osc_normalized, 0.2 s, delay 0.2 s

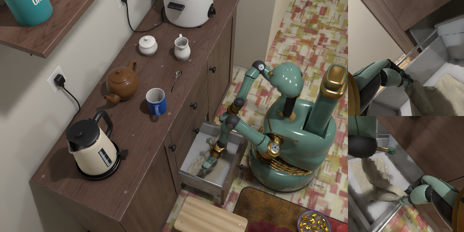R 343 50 313, -26 9 -96, 95 22 -23, 0, tips 12 34 106, 17 41 105, 2 39 106. L 380 311 218, 20 21 -96, -13 -96 -24, 0, tips 11 -36 105, 19 -39 104, 3 -42 107. Camera 16 1059 2068, 30 -46 -84, -90 -42 -10

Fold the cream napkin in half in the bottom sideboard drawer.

[0.097, -0.004, 0.042, -0.003, -0.084, -0.010, 1.00, 0.000, 0.000, 0.000, 0.000, 0.000, 0.000, 0.000, 0.000, 0.000, 0.124, -0.018, 0.167, -0.007, -0.053, -0.215, 1.00, 0.000, 0.000, 0.000, 0.000, 0.000, 0.000, 0.000, 0.000, 0.000]
